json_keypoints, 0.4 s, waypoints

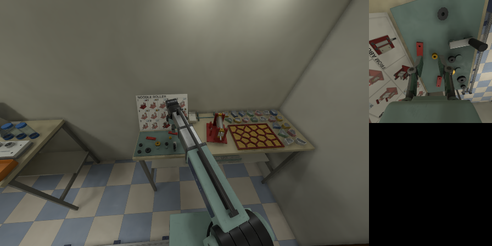R 692 202 100, 0 -1 -100, -98 18 0, 36. Base. Camera 37 165 791, 72 -5 -69, -6 -100 0
{"arm": {"points": [692.1, 202.5, 220.0, 719.6, 196.7, 100.1, 664.8, 206.5, 99.9]}, "base": [0.0, 0.0, 0.000]}

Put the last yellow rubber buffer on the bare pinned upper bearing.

{"arm": {"points": [685.7, 238.1, 179.4, 713.2, 232.8, 59.4, 658.3, 242.6, 59.4]}}
